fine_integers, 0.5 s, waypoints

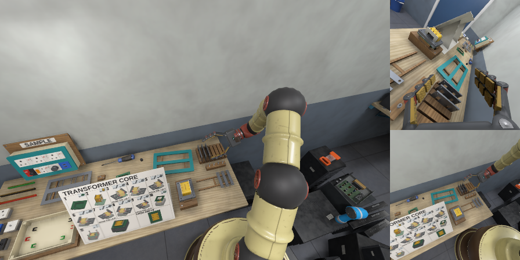R 552 -24 901, -3 92 -40, 66 32 68, 106. Base. Camera 55 170 1672, 64 -15 -75, -22 -97 0
55232,-2441,90072,-7919,-21883,-14191,10563,0,0,0

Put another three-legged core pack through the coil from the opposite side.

58919,-5300,86044,-11206,-15433,-13044,10564,11,-15,-1
